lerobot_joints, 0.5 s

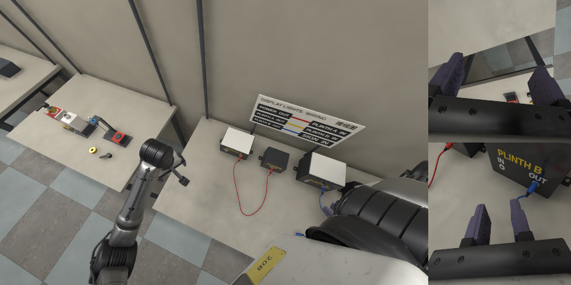R joints -41 64 -78 91 -81 -93 -18, -85 -484 923, 83 -26 -50, -30 -95 1, 31. L joints 39 7 -53 100 39 -115 63, 448 -4 1093, 0 0 -100, 0 100 0, 94. Torso joints 571. Base. Camera 209 -37 1699, 35 -26 -90, -60 -80 0
{"right_j1.pos": -41.3, "right_j2.pos": 63.5, "right_j3.pos": -77.8, "right_j4.pos": 90.5, "right_j5.pos": -81.0, "right_j6.pos": -93.5, "right_j7.pos": -17.8, "right_grip.pos": 33, "left_j1.pos": 39.2, "left_j2.pos": 7.5, "left_j3.pos": -53.2, "left_j4.pos": 99.8, "left_j5.pos": 38.7, "left_j6.pos": -115.2, "left_j7.pos": 62.7, "left_grip.pos": 100, "t1.pos": 571.0, "forward.pos": 0.0, "left.pos": 0.0, "turn_left.pos": 0.0}

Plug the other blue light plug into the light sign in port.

{"right_j1.pos": -37.1, "right_j2.pos": 61.9, "right_j3.pos": -87.6, "right_j4.pos": 80.8, "right_j5.pos": -105.3, "right_j6.pos": -89.1, "right_j7.pos": -27.3, "right_grip.pos": 33, "left_j1.pos": 39.2, "left_j2.pos": 7.5, "left_j3.pos": -53.2, "left_j4.pos": 99.7, "left_j5.pos": 38.7, "left_j6.pos": -115.1, "left_j7.pos": 62.7, "left_grip.pos": 100, "t1.pos": 571.7, "forward.pos": 0.0, "left.pos": 0.0, "turn_left.pos": 0.0}
